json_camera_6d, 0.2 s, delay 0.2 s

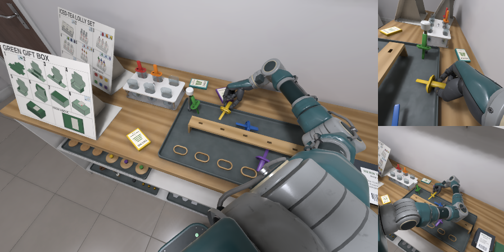R 179 -96 759, -25 80 54, -80 -49 35, 4, tips 16 32 124, 16 59 125, 6 44 71, -10 40 63, -21 40 56. Base. Head -34 54. Camera 1479, 0 -58 -82
{"arm": {"position": [0.179, -0.096, 0.759], "rotation": [-0.547, 0.343, -0.763, -0.798, -0.488, 0.353], "gripper": 0.004, "thumb": [0.016, 0.032, 0.124], "index": [0.016, 0.059, 0.125], "middle": [0.006, 0.044, 0.071], "ring": [-0.010, 0.040, 0.063], "little": [-0.021, 0.040, 0.056]}, "base": [0.000, 0.000, 0.000], "head": [-0.601, 0.950]}

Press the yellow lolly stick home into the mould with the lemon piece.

{"arm": {"position": [0.178, -0.109, 0.743], "rotation": [-0.547, 0.343, -0.764, -0.799, -0.487, 0.353], "gripper": 0.000, "thumb": [0.015, 0.041, 0.122], "index": [0.017, 0.051, 0.123], "middle": [0.006, 0.044, 0.066], "ring": [-0.010, 0.040, 0.059], "little": [-0.021, 0.041, 0.053]}, "base": [0.000, 0.000, 0.000], "head": [-0.601, 0.950]}
